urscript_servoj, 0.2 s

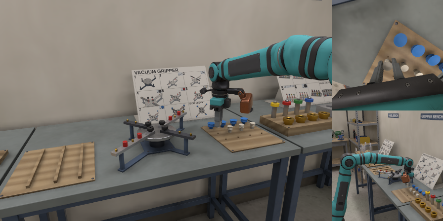R joints 5 10 93 0 77 137, 753 -64 53, 0 0 -100, 61 -79 0, 24. Camera -25 487 412, 89 -35 -30, -37 -93 -2
servoj([0.0926, 0.1752, 1.6267, 0.0013, 1.3386, 2.3893])
rq_move(200)

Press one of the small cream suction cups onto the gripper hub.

servoj([0.0931, 0.1767, 1.6229, 0.0018, 1.3414, 2.3886])
rq_move(255)
